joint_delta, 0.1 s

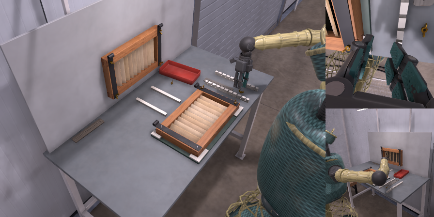R joints 112 68 72 125 -68 -83 -121, 553 -270 113, -16 19 -97, -10 -98 -18, 32. Torso joints 598. Base. Camera -108 895 1127, 55 -48 -69, -66 -75 0

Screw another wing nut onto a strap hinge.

R501522504503423466391500 T499 B500500500
